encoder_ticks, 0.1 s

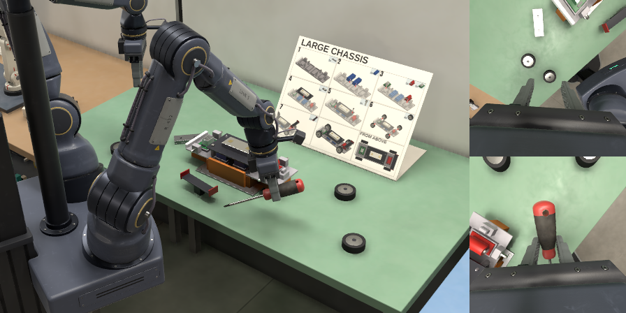R joints -32 31 -27 112 -25 35 56, 459 -180 91, 19 -11 -98, -49 -87 0, 30. L joints -15 -5 -22 112 -20 73 -31, 325 311 222, -3 -6 -100, -50 -87 6, 50. Torso joints 530. Base. Camera -327 -1349 1101, 42 73 -54, 86 -50 -1
1684,2400,1745,3319,1767,2451,2690,30,1872,1996,1793,3320,1825,2879,1701,50,530,0,0,2048

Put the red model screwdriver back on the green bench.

1759,2433,1731,3287,1860,2475,2749,0,1882,1960,1791,3351,1776,2865,1705,50,530,0,0,2048
